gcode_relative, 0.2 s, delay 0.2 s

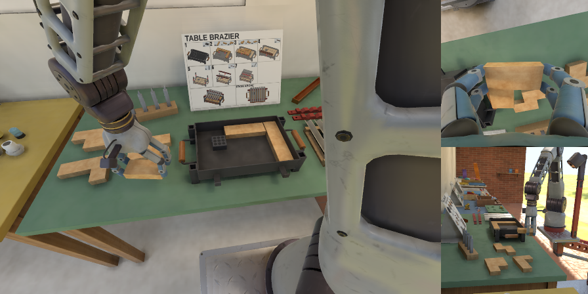R 599 344 113, -1 0 -100, 16 99 -1, 91, tips 18 -55 147, 18 52 147, -18 52 147, -18 -55 146. Base. Camera 308 179 503, 65 -9 -76, -14 -99 0

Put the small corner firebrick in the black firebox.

G91 G1 X7.0 Y-7.6 Z5.8 A0.0 B-0.5 C-7.5 S76.4
